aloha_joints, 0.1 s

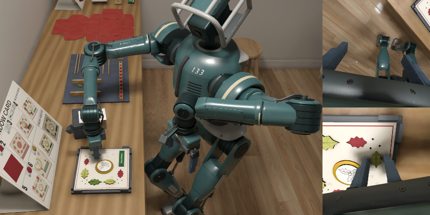R joints 85 23 -101 87 -94 77 -99, 479 -81 35, -1 -1 -100, -27 -96 1, 30. L joints -18 123 34 129 -58 79 -129, 323 263 259, 0 0 -100, 0 -100 0, 110. Torso joints 372. Base. Camera 794 830 1084, -43 -63 -65, -84 53 4
[-0.322, 2.152, 0.594, 2.245, -1.013, 1.387, -2.255, 1.00, 1.475, 0.410, -1.767, 1.527, -1.641, 1.346, -1.733, 0.27, 0.372, 0.000, 0.000, 0.000]

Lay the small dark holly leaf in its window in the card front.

[-0.322, 2.152, 0.595, 2.246, -1.013, 1.387, -2.254, 1.00, 1.516, 0.442, -1.746, 1.570, -1.612, 1.385, -1.712, 0.27, 0.372, 0.000, 0.000, 0.000]
